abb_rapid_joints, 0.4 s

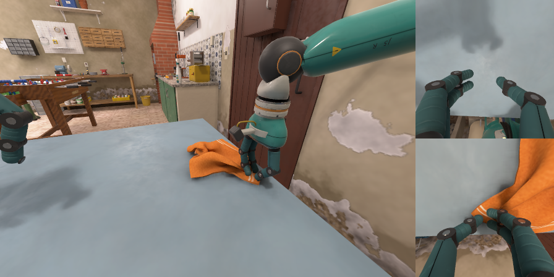R joints 69 70 -75 114 -104 72 -122, 412 -254 20, 6 0 -100, 100 5 6, 5, tips 0 -11 145, 12 11 147, -12 11 147. L joints 99 61 -87 106 -81 78 -26, 444 164 148, 0 0 -100, 0 -100 0, 40, tips 0 29 145, 12 -28 147, -12 -28 147. Torso joints 482. Base. Head -23 26. Camera 193 -36 248, 83 -35 -44, -39 -92 0
T_ROB_R: MoveAbsJ [69.1,69.8,-75.1,114.0,-103.9,72.4,-121.6], vmax, fine, tool0;
T_ROB_R: g_MoveTo 5.4;
T_ROB_R: Set_thumb [0.0,-11.4,145.3];
T_ROB_R: Set_index [11.5,11.3,147.2];
T_ROB_R: Set_middle [-11.5,10.8,146.5];
T_ROB_L: MoveAbsJ [99.3,61.0,-87.1,106.2,-80.7,77.7,-25.7], vmax, fine, tool0;
T_ROB_L: g_MoveTo 40.2;
T_ROB_L: Set_thumb [0.0,29.3,145.3];
T_ROB_L: Set_index [11.5,-28.0,146.6];
T_ROB_L: Set_middle [-11.5,-28.0,146.7];
Set_torso [481.6];
Set_base [0.0,0.0,0.0];
Set_head [-22.9,25.9];

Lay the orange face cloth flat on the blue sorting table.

T_ROB_R: MoveAbsJ [69.3,70.1,-75.0,114.7,-103.6,72.7,-121.3], vmax, fine, tool0;
T_ROB_R: g_MoveTo 16.5;
T_ROB_R: Set_thumb [0.0,-19.6,146.4];
T_ROB_R: Set_index [11.5,15.2,146.1];
T_ROB_R: Set_middle [-11.5,15.3,146.5];
T_ROB_L: MoveAbsJ [99.4,61.0,-87.1,106.3,-80.7,77.7,-25.7], vmax, fine, tool0;
T_ROB_L: g_MoveTo 39.9;
T_ROB_L: Set_thumb [0.0,29.6,145.7];
T_ROB_L: Set_index [11.5,-27.8,146.6];
T_ROB_L: Set_middle [-11.5,-27.9,146.7];
Set_base [0.0,0.1,0.0];
